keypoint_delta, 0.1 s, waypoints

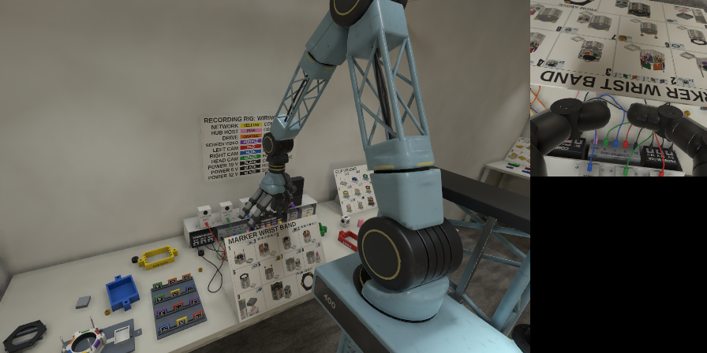R 61 507 842, 2 100 -1, -84 1 -54, 14, tips 0 -20 158, 30 125 157, 0 18 160, -30 125 157. Base. Camera 1636, 2 39 92, 100 -5 0

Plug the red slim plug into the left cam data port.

R559565468509499494502499488t500500500i500500500m500501499r500500500 B501500500
